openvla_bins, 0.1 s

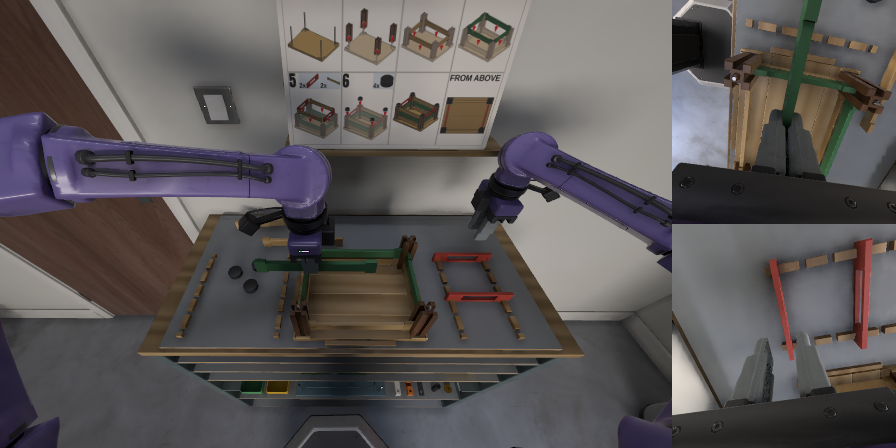R 354 16 605, 0 69 72, -1 72 -69, 26. L -49 79 476, -1 69 73, 0 -73 69, 7. Base. Camera 591, 0 -69 -72

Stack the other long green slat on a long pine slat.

128 128 128 128 128 128 70 140 134 123 128 128 128 1 128 128 128
